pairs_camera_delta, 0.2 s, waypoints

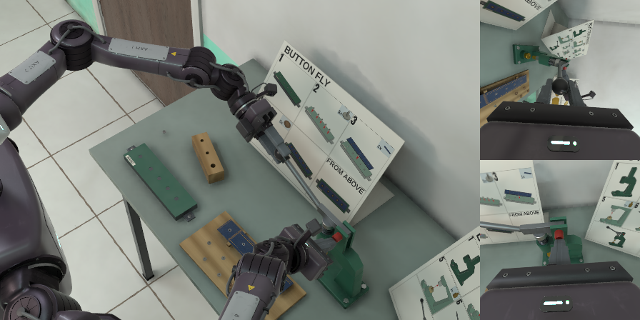R 189 179 1342, 64 -6 76, 61 64 -47, 0. L 93 -12 1414, 58 80 -15, 27 -37 -89, 30. Base. Camera 1388, 0 -59 -80

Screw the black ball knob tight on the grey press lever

R: position x=+1 y=-1 z=+1 rotation rx=+0.1 ry=+0.0 rz=-0.1 grip=+1 | L: position x=+0 y=+0 z=+0 rotation rx=+14.6 ry=+19.9 rz=-3.5 grip=-6 | base forward=+0 left=+0 turn_left=+0.0
